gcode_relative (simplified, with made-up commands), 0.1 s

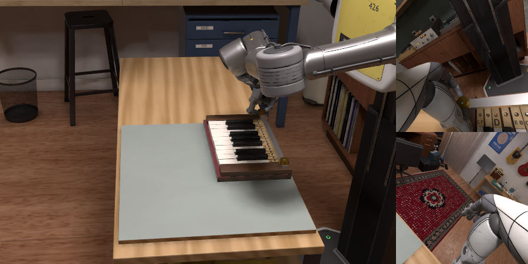R 595 -318 592, 0 0 -100, 100 0 0, 104, tips 9 -10 133, 25 112 135, 7 113 135, -11 113 131. L 311 -168 55, 0 0 -100, 98 20 0, 12, tips 16 -29 122, 19 -68 124, 7 -47 80, -11 -44 71. Camera 1038 1061 810, -33 -79 -51, -93 37 3

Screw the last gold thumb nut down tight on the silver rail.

T2 G91 G1 X0.0 Y0.0 Z0.0 A0.0 B0.0 C0.0 S2.5
T2 M100 (thumb) 1.0 -10.8 -3.0
T2 M100 (index) 1.2 9.8 -4.8
T2 M100 (middle) 0.9 0.1 -2.3
T2 M100 (ring) 0.3 0.0 -2.3
